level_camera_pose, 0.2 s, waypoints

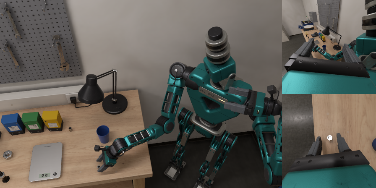R -224 1297 594, -56 82 -12, -21 0 98, 50. L 346 775 635, -91 12 39, 41 19 89, 94. Camera 1346, 0 76 65, 100 0 0
R444824399444582488479500598050 L587694409409512539541519589094

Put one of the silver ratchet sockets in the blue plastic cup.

R442829398444582488479500598050
